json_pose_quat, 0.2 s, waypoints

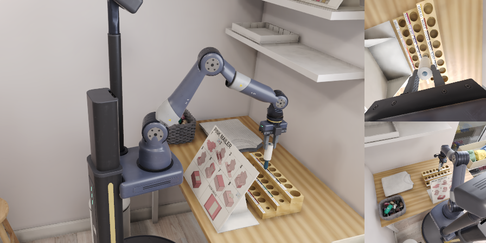R 531 -196 244, 0 1 -100, 99 -14 0, 32. Base. Camera -482 -1271 1034, 42 80 -44, 89 -45 4
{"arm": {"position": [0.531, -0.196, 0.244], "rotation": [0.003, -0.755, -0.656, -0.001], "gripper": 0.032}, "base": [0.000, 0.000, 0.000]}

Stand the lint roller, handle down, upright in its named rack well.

{"arm": {"position": [0.525, -0.233, 0.241], "rotation": [0.002, -0.755, -0.656, 0.000], "gripper": 0.028}}
